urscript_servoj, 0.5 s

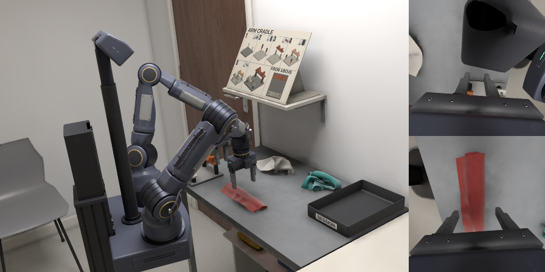R joints -16 45 23 95 -38 61 -47, 434 9 75, 0 0 -100, 97 26 0, 84. L joints -32 19 -23 112 -15 55 -56, 398 171 119, 0 0 -100, -97 -26 0, 32. Torso joints 430. Base. Camera -104 -1548 913, 23 91 -35, 95 -28 -11
servoj([-0.2746, 0.7782, 0.4052, 1.6632, -0.6644, 1.0685, -0.8127]) # right
rq_move(60) # right
servoj([-0.5609, 0.3359, -0.4009, 1.9462, -0.2616, 0.9624, -0.9752]) # left
rq_move(180) # left
set_torso([0.430])
set_base([0.000, 0.000, 0.0000])

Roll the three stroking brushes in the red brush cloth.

servoj([-0.2746, 0.8402, 0.3822, 1.6110, -0.6802, 1.0486, -0.8071]) # right
rq_move(14) # right
